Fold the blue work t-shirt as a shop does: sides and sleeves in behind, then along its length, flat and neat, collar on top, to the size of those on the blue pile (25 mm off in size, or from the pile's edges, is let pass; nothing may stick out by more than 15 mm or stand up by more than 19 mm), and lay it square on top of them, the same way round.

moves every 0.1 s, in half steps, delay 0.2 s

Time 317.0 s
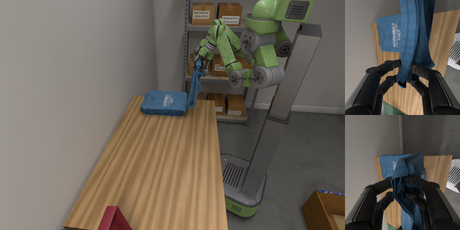C536 R544624590457590506589544488002t519490645i518509644m482508644r482491644e632609565 L538624547457590506589544487002t517510645i518492644m482492644r482509644e590612486

R476514501500498497500 L476516501501498498500
R472518503 L473518501501498498500
R466522503501500498500 L470522502500498497500
R465528502500498497500 L467528502
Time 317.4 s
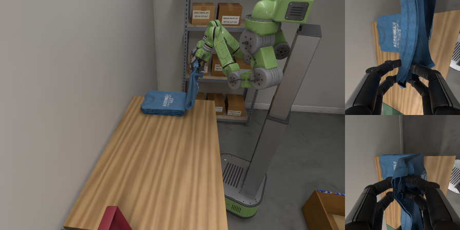C536 R539627591458591505590542489002t519491645i518509644m482508644r482491644e628609567 L533627548458591506590542488002t517510645i518492644m482492644r482509644e588614488

R465530502500498497500 L466532503500500497500r500470482e488504508
R465532502500500497500 L465532505499500494500
R466532503500500497500 L465532502
R465532505500500497500 L465534502500498497500
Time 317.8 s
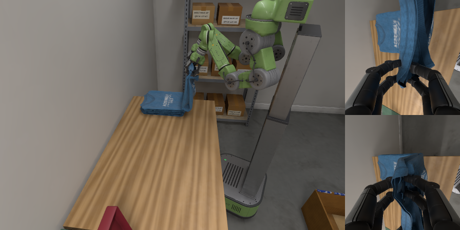C536 R531633592461592505591539489002t519491645i518509644m482508644r482491644e621610569 L526633549460592505591540489002t517510645i518492644m482492644r482509644e586616490

R463532504500500497500 L463532504501498496500
R462532502500500497500 L462530502
R461530504500498497500 L462530502501500498500
R461530504 L461532504500500497500
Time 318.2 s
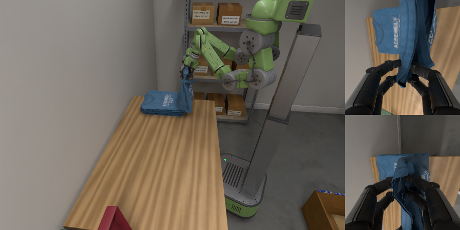C536 R522641593464593504593536489002t519491645i518509644m482509644r482491644e614611570 L517641550464593504593536489002t517510645i518492644m482492644r482509644e582617493

R461530504501500498500 L461532504500500497500
R461532504500500497500 L461530504500500497500
R461532504500500497500 L461530504501500496500
R462532502500500497500 L462532502
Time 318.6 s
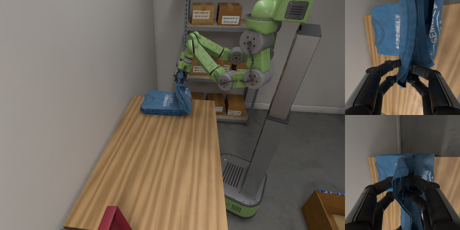C536 R513648594467594504594533489002t519491645i518509644m482509644r482491644e605610572 L508648551467594503594534489002t517510645i518492644m482492644r482509644e577619496

R463532504500500497500 L463532504500500497500
R465532505501500496500 L465532502501500496500
R466532503 L466532503501500496500
R470530502500500497500 L469532503501500496500
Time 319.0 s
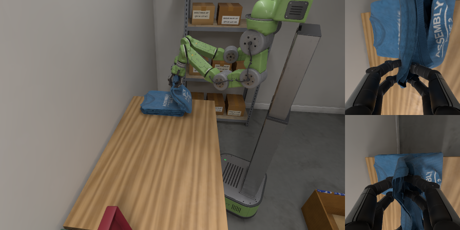C536 R504656595470595503595530489002t519491644i518509644m482509644r482491644e596609574 L499656552470595503595530489002t517510645i518492644m482492644r482509644e571619499

R475526503500500497500 L475526503501500496500
R477522502500500497500 L479522501500500497500
R484518500e472498506 L483518502e488498506
R487514500501500498500 L489514501501500498500
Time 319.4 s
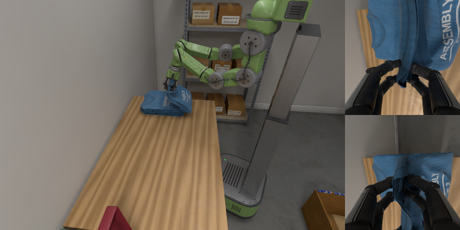C536 R497663596474596503596526489002t519491644i518509644m482509644r482491644e588606575 L491663553474597503596526489002t517510645i518492644m482492644r482509644e565619501

R492510501 L492508501
R494504501 L494506501
R500502500500500500500 L500504500500500500500
hold
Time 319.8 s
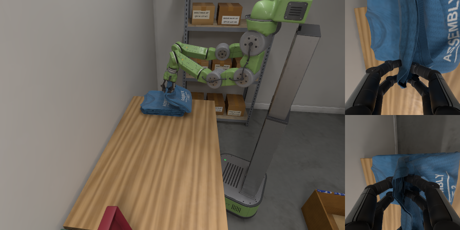C536 R493667596476597503596524489002t519491644i518509644m482509644r482491644e584605576 L488666553475597503596525489002t517510645i518492644m482492644r482510644e562619502

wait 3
L501498498
L503498500
R507498501 L504498501 B501501501
R512498502 L509498502 B502501501
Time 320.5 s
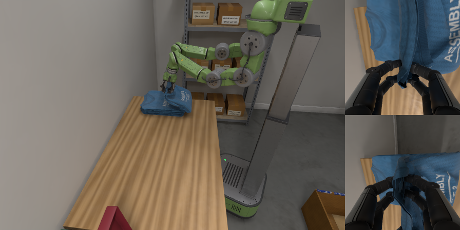C536 R493667596476597503596524488002t519491644i518509644m482509644r482491644e583605576 L487667553475597503596525488002t517510645i518492644m482492644r482510644e562619503

R513498503 L512498502 B504502502
R515498504 L513498503 B505502503
R517500504500502500500 L515500504498502499500 B506503503
R519500505e506502499 L519500505e506508502 B506503503
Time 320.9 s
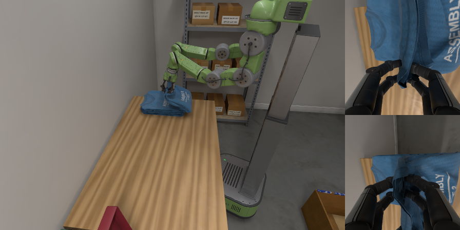C536 R493667596476597503596524489002t519491644i518509644m482509644r482491644e583606576 L487667553475597503596525489002t517510645i518492644m482492644r482510644e562619502

R523498506 L523498506501502498500 B507504504
R529498506500502500500 L525498507 B509504505
R531498507 L526498506500502500500 B510504506
R531500510 L526500509 B510505506
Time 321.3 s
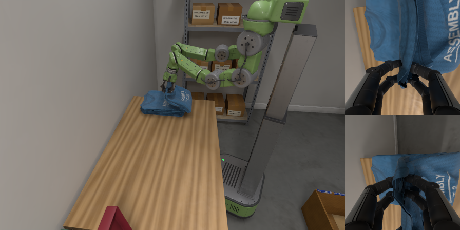C536 R493667596476597503596524489002t519491644i518509644m482509644r482491644e583608576 L488667553476597503596524488002t517510645i518492644m482492644r482510644e561620501

R534500509500502500500 L530500511500502500500 B511506506
R535498508 L532498508 B512506506
R536498509501502498500 L534498509500502500500 B513506507
R540498512501504498500 L535498511 B513506508
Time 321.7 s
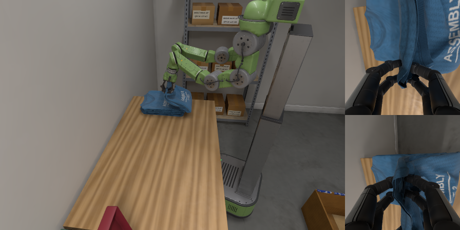C536 R493667596475597503596525489002t519491644i518509644m482509644r482491644e583611575 L488667553476597503596524489002t517510645i518492644m482492644r482510644e559621500

R541500510 L537500512501504498500 B513507508
R542500511498502499500 L537500512 B514507508
R542498511498502499500 L538498510500502500500 B515507508
R542498511500504500500 L538500510498502499500 B515507508
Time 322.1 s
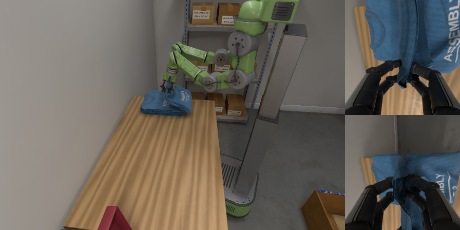C536 R493667596476597503596524489002t519491644i518509644m482509644r482491644e582614574 L488667553476597503596524489002t517510645i518492644m482492644r482510644e557622498

R542500511 L538500513500504500500 B515507508
R544500513501502498500 L538498513500504500500 B515507509
R547500512501504498500 L541498513 B515507509
R545498511 L541498513501502498500 B515508508
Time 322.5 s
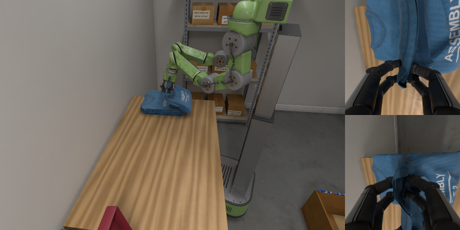C536 R492667596476597503596525489002t519491644i518509644m482509644r482491644e581617573 L487667553475597503596525489002t517510645i518492644m482492644r482510644e554623495

R542498511500502500500 L540500512501504498500 B514508508
R541500510500502500500 L537498512 B514507508
R542500509500504500500 L536498509500502500500 B514506508
R542498511 L537498512500502500500 B514507508
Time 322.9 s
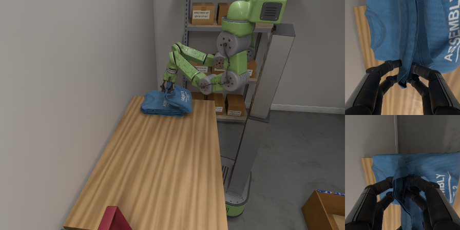C536 R492667596475597503596525489002t519491644i518509644m482509644r482491644e581619571 L487667552476597503596524489002t517510645i518492644m482492644r482510644e551623493

R540500512500502497500 L537500512500504500500 B513507508
R536500509500502497500 L532500511 B513506507
R534498509500502500500 L531500507 B512506507
R534500509500502500500 L529498508500502497500 B512506507
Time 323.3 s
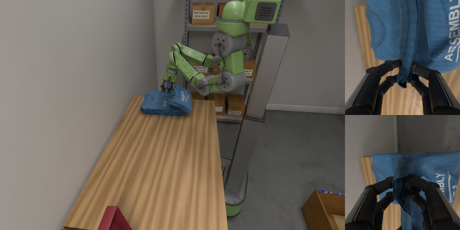C536 R492667595476597502596524489002t519491644i518509644m482509644r482491644e579620569 L487667552475597503596525489002t517510645i518492644m482492644r482510644e548623490

R532498508 L529498508 B511505506
R529498506501502498500 L526500509500502500500 B510504505
R528500507 L523500506 B509504505
R525498507500502500500 L522498505500502500500 B508504505
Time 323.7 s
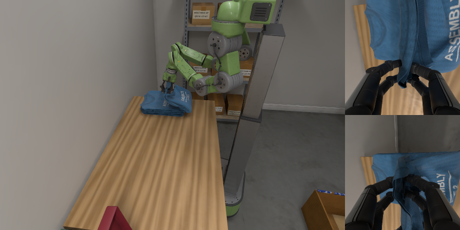C536 R492667595476597502596524490002t519491644i518509644m482509644r482491644e578621568 L487667552476597503597524489002t517510645i518492644m482492644r482510644e545623488

R522498505 L519498505 B507504504
R519498502 L517498504 B506503503
R514500501500502500500 L513498503 B505502503
R512498502 L512498502 B503502502
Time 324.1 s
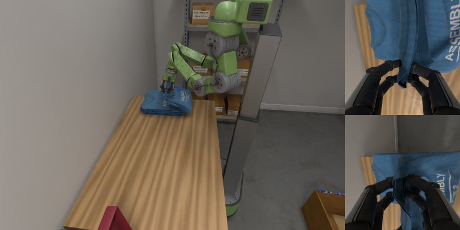C536 R492667595476597502596524490002t519491644i518509644m482509644r482491644e577621566 L487667552476597502596524489002t517510645i518492644m482492644r482510644e542623487

R509500502 L509500502500502500500 B502501501
R507498501 B502501501
hold
L501498498
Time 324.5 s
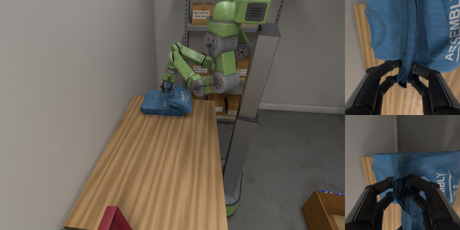C536 R492667595476597502596524489002t519491644i518509644m482509644r482491644e577621565 L487667552476597502596524489002t517510645i518492644m482492644r482510644e542623486

hold
hold
hold
hold
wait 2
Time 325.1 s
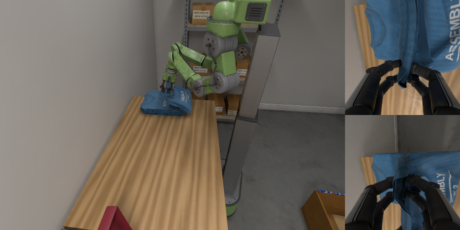C536 R491667595476597502596524489002t519491644i518509644m482509644r482491644e577621565 L487667552476597502596524489002t517510645i518492644m482492644r482510644e541623486

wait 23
R498502499 L498502499
R496504499 L494504501
R492508501 L490508502
R486512504 L487512503
R482518506500502500500 L481518505
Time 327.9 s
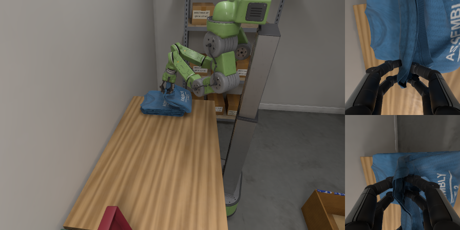C536 R491668595476597502596524489002t519491644i518509644m482509644r482491644e576621565 L486668552476597502596524489002t517510645i518492644m482492644r482510644e541623486

R479522506 L478522505501500498500
R475522505 L475522505
R473522504501500498500 L472524506
R473524504 L472524506
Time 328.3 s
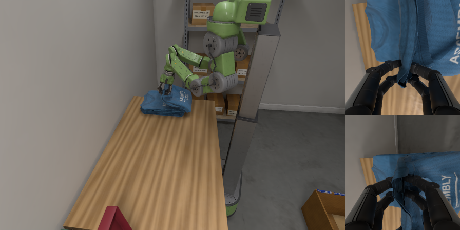C536 R487672597476597502596524488002t519491644i518509644m482509644r482491644e572622567 L482672553477597502597523489002t517510645i518492644m482492644r482510644e539624488

R472524506 L473524504500502500500
R473522504 L473524504
R473522504500500500500 L472524503
R472524503 L470524502
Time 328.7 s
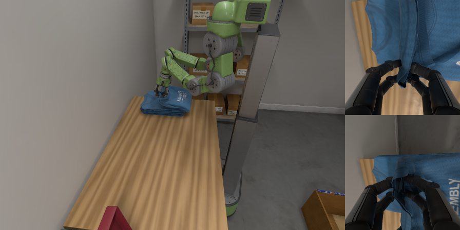C536 R480678598478597503597523488002t519491644i518509644m482509644r482491644e566623569 L475678555477597502597523488002t517510645i518492644m482492644r482510644e535625491

R470524502 L470524502501500498500
R470524502 L470524502
R470522502500500500500 L470524502
R470522502 L472522503
